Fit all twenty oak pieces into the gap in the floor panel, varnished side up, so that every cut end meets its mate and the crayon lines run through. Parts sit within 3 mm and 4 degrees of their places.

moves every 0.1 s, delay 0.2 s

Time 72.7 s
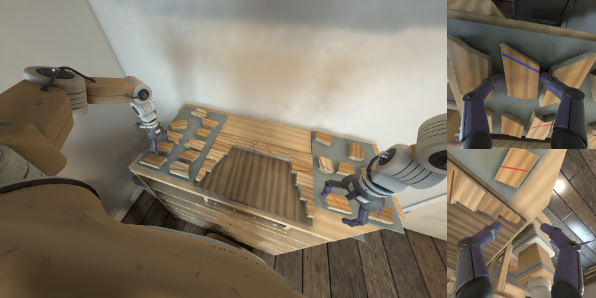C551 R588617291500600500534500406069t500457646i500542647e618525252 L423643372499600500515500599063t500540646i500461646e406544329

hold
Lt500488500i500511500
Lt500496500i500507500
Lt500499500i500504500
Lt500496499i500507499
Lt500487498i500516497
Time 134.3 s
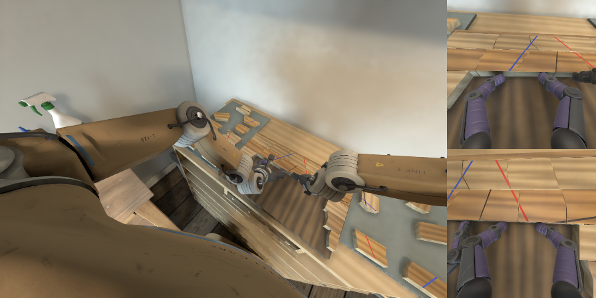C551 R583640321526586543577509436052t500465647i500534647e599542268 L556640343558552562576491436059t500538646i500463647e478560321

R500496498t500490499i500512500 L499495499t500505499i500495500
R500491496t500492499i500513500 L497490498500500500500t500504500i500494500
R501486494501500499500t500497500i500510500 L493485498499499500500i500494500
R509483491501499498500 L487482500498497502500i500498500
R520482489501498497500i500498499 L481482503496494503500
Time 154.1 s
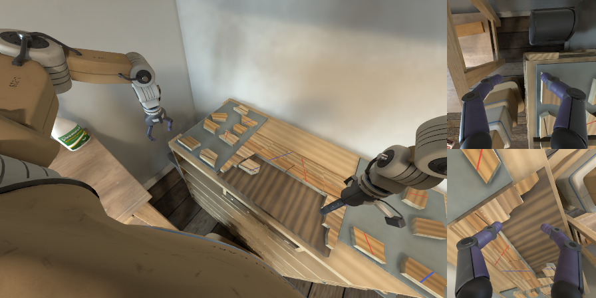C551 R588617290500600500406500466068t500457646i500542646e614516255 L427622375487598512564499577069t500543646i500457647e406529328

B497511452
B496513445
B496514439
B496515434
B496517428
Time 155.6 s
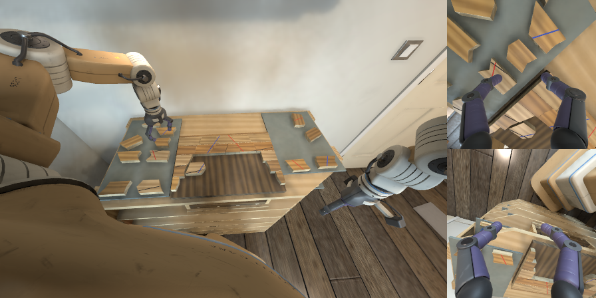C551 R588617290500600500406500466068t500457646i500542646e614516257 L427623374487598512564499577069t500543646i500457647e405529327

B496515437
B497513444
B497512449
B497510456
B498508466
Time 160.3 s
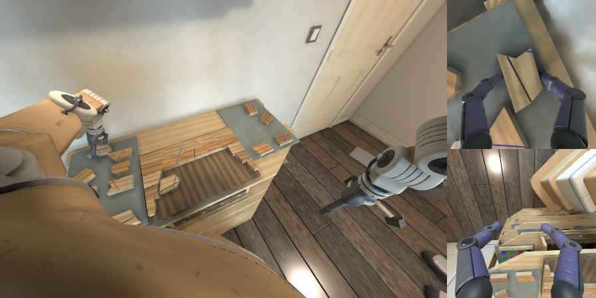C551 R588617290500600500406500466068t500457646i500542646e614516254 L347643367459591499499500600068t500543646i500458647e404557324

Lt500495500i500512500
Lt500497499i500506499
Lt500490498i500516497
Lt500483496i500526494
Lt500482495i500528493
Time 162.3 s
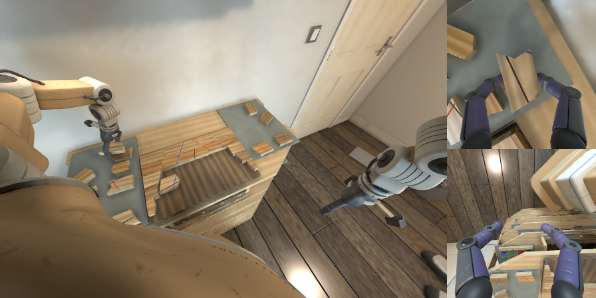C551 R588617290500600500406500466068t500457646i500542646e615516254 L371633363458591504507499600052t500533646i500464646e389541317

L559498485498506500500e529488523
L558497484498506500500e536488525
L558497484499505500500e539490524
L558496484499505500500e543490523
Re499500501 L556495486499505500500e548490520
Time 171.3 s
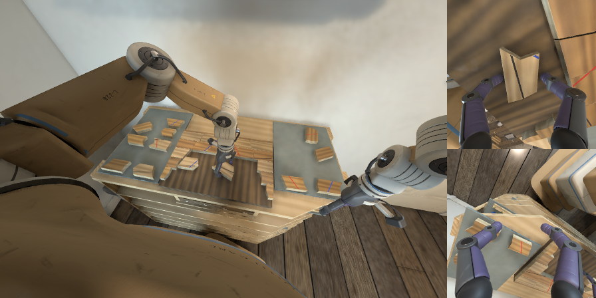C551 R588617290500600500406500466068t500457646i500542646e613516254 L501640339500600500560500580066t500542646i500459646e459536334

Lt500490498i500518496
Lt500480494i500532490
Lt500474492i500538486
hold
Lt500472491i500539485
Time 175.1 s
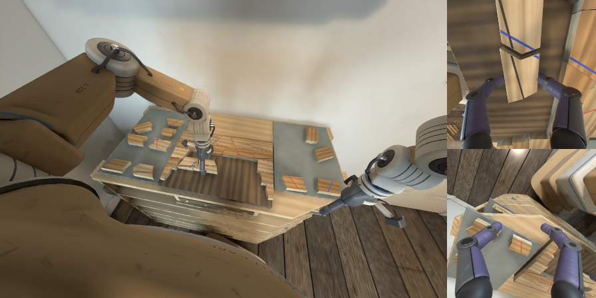C551 R588617290500600500406500466068t500457646i500542646e614516254 L481639342500600500518500598050t500533645i500466646e439535337

L497500499
hold
hold
hold
L498500499t500486497i500521495
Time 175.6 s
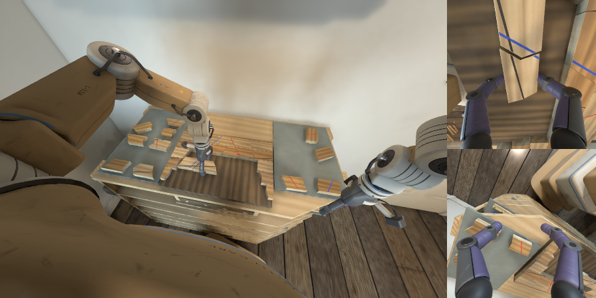C551 R588617290500600500406500466068t500457646i500542646e614516254 L480640342500600500519500598051t500534645i500466646e438536337

Lt500501500i500501500
Lt500502500i500498500
Lt500504500i500496500
Lt500507500i500493500
Lt500508500i500493500
Lt500505500i500496500
hold
L500496499
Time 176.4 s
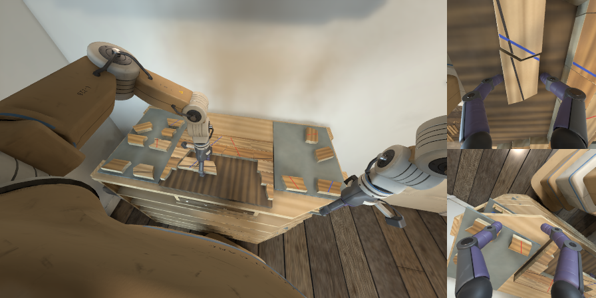C551 R588617290500600500406500466068t500457646i500542646e614516254 L480641342500600500518500598067t500542646i500459646e438536337

L500492499
L496487499
L491483498501500501500
L481482497501500503500
L469483495501500506500
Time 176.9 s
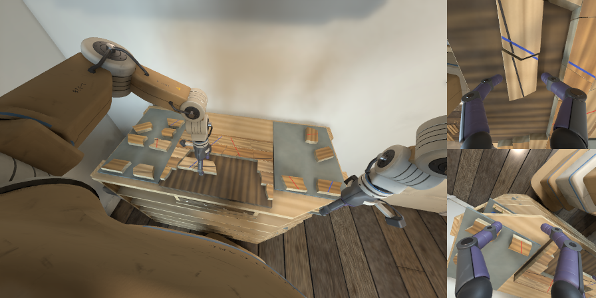C551 R588617290500600500406500466068t500457646i500542646e614516254 L479637342500600500518500598068t500543646i500458646e437535337

L456486495501500508500e477496497
L446492496501500510500e472500496
L441496497501500510500e472497495
L441495497502500511500
L443495498502500511500
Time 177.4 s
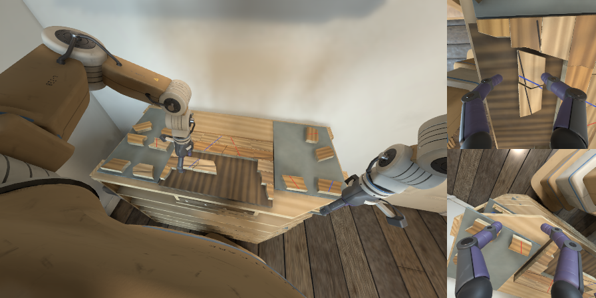C551 R588616290500600500406500466068t500457646i500542646e614515254 L460630341489599503518500598068t500543646i500458646e425530335

L442496498502500511500
L442497496502500511500
L446498494502500510500
L454499493502500509500
L464500493501500507500
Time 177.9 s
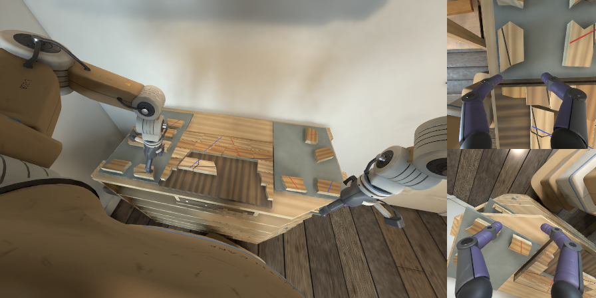C551 R588618290500600500406500466068t500457646i500542646e614516254 L425630339469595506518500598068t500543646i500458646e409530330

L478501495501500505500
L490501496
L497501498
L500500498500500501500
hold
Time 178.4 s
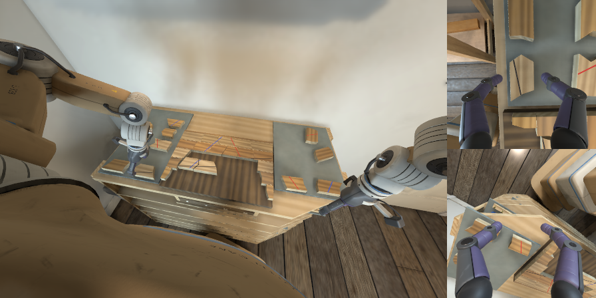C551 R588618290500600500406500466068t500457646i500542646e614516254 L411631337461592508519500598068t500543646i500458646e401532326

L501499499
hold
hold
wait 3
L501497498
hold
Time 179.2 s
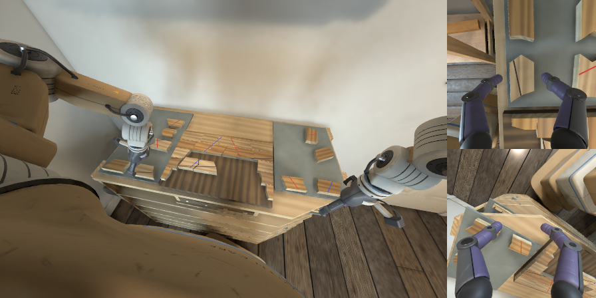C551 R588618290500600500406500466068t500457646i500542646e614516254 L411631337460591507519500598068t500543646i500458646e401532327

hold
hold
L501503498
L502508498
L502513498500501500500
L502516498e510508506
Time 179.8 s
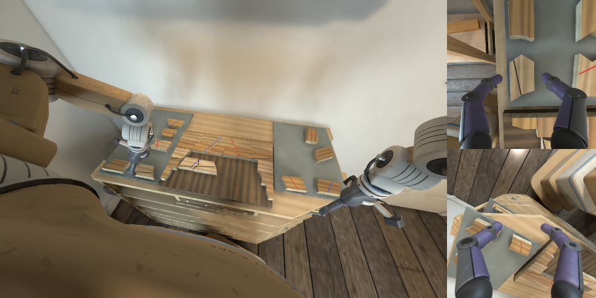C551 R588618290500600500406500466068t500457646i500542646e614516254 L411632337460591507519500598068t500543646i500458646e402533327

L501516499
L501514499
L501510499e502510501
L501507498e499512499
L500503498e498507499
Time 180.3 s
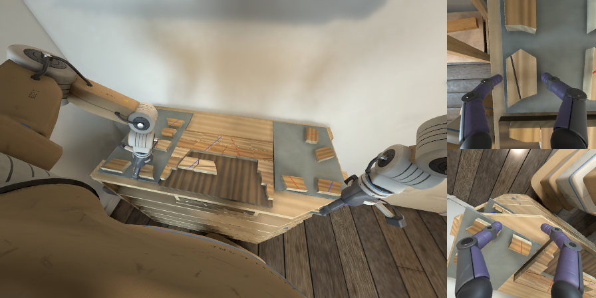C551 R588617290500600500406500466068t500457646i500542646e614516254 L412640337460591507519501598068t500543646i500458646e405536329

Le501502500
hold
hold
Lt500494500i500506500
Lt500488500i500512500
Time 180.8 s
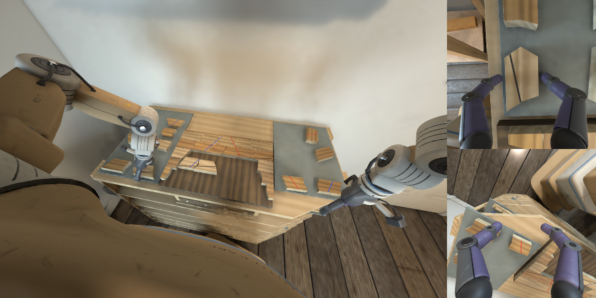C551 R588617290500600500406500466068t500457646i500542646e614516254 L412642337460591508519500598068t500543646i500458646e405539329

Lt500488500i500512500
Lt500498500i500503500
Lt500495499i500510498
Lt500488497i500520495
Lt500483496i500526493
hold
L501497499t500481496i500527493
L501494499
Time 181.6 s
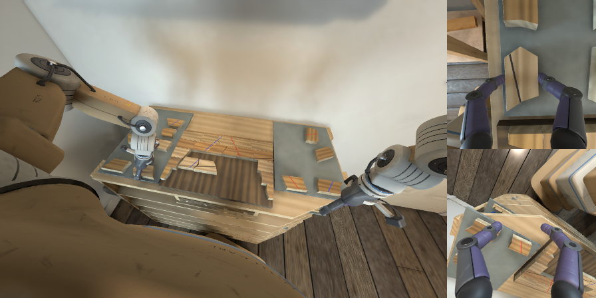C551 R588617290500600500406500466068t500457646i500542646e614516254 L412642337460591508519500598051t500535646i500467646e405539329

L502490499
L504485499501497500500
L508481499501492500500
L516480499500484500500
L524483500499477500500
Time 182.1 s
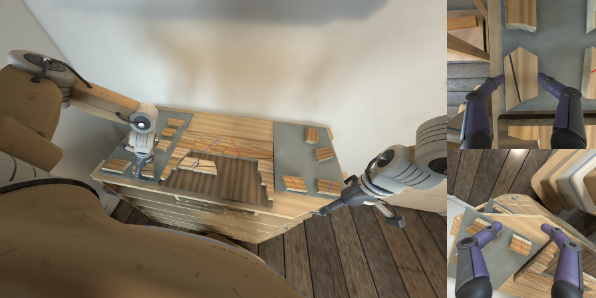C551 R588617290500600500406500466068t500457646i500542646e614516254 L413638337460591507516500599051t500534646i500466646e404537329

L531488500499469501500e535490514
L536492501500463501500e540491514
L539493502500461500500e535495510
L540495501500460499500e529499507
L540496501500458500500e525505506
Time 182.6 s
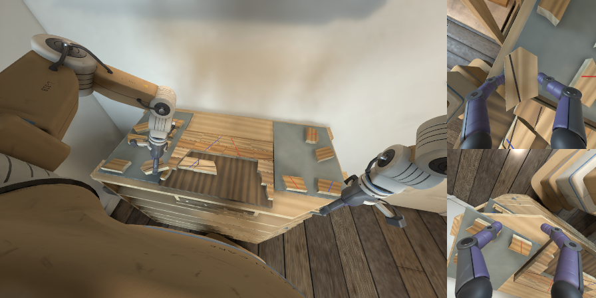C551 R588617290500600500406500466068t500457646i500542646e614516254 L429632337462591485463499593051t500534646i500466646e417533334

L539497501499458500500e521508504
L538497500500459499500e514504502
L538497500500459499500e508505502
L536497499500460500500e503507500
L537495499500458500500
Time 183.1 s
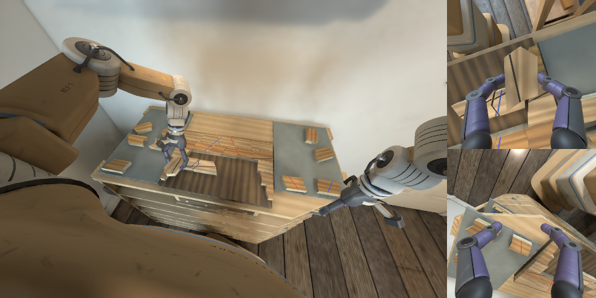C551 R588618290500600500406500466068t500457646i500542646e614516254 L449631338481591464411500546051t500534646i500466646e428534336

L537493499500459499500
L537495497500460499500
L539495499500459500500
L540495500500459500500
L540495498501458499500
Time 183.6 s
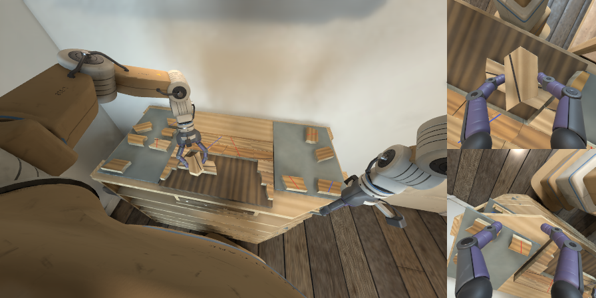C551 R588617290500600500406500466068t500457646i500542646e614516253 L473628339514591461406500465051t500534646i500466646e424538335

L539495496501458499500
L537496496500460499500
L534497497500464499500
L527499498501472499500
L520500498501480499500
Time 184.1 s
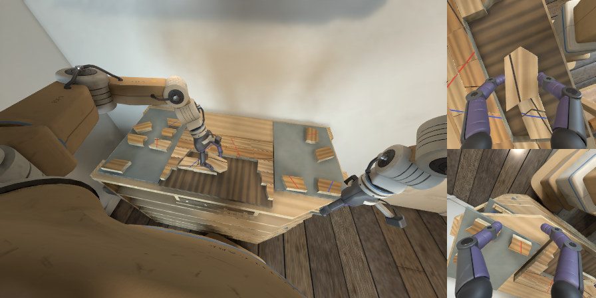C551 R588617290500600500406500466068t500457646i500542646e614516254 L494627339537591481456499410051t500534646i500466646e420546334

L511502499500488500500
L504503499500495500500
L501502499
hold
L499499499
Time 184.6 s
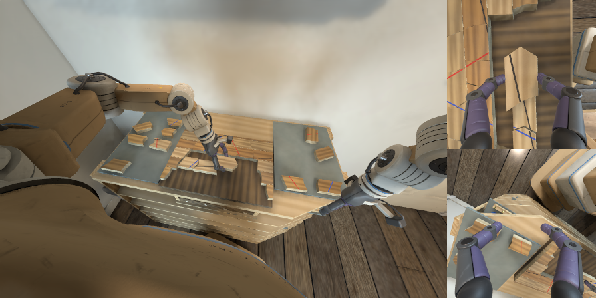C551 R588617290500600500406500466068t500457646i500542646e614516254 L502628340540591492481499402051t500534646i500466646e422550334

L499499499
hold
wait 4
L499499499
hold
hold
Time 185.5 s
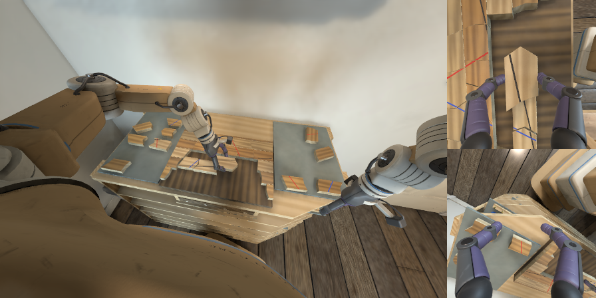C551 R588617290500600500406500466068t500457646i500542646e614516254 L501629340540591492481500402051t500534646i500466646e422550334

hold
L501502497
L502506496
L503510496501499500500
L504513497
L503514497
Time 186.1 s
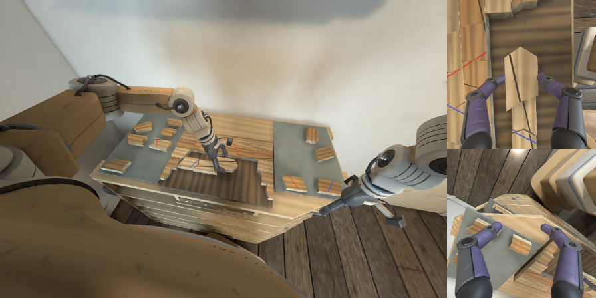C551 R588617290500600500406500466068t500457646i500542646e614516254 L502630339540591492481500402051t500534646i500466646e422551334

L500513498
L499511499
L498509499
L498505499
L497502499e502498501
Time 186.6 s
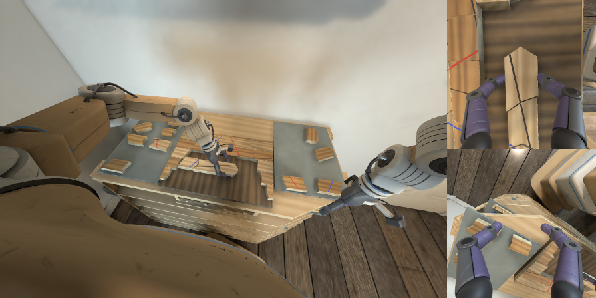C551 R588617290500600500406500466068t500457646i500542646e614516254 L503638339540591493482500402051t500534646i500466646e424556333

hold
L498500500
hold
hold
Lt500486497i500521495
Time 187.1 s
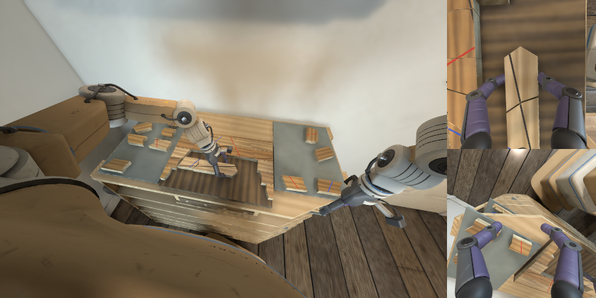C551 R588617290500600500406500466068t500457646i500542646e614516254 L502640339541591493482500402051t500534646i500467646e424555333

L499500499t500495499i500507499
Lt500501500i500499500
Lt500503500i500497500
Lt500505500i500495500
Lt500508500i500493500
Lt500506500
Lt500503500
L500498499i500499500
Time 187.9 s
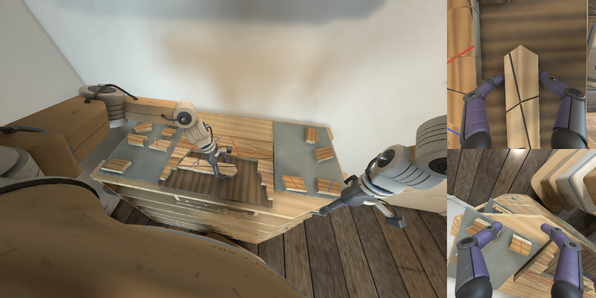C551 R588617290500600500406500466068t500457646i500542646e614516254 L502640339540591493482500402065t500541646i500460646e424556333

L500494499
L499490500
L497486500500503500500
L494483501500507501500
L489483504500513502500
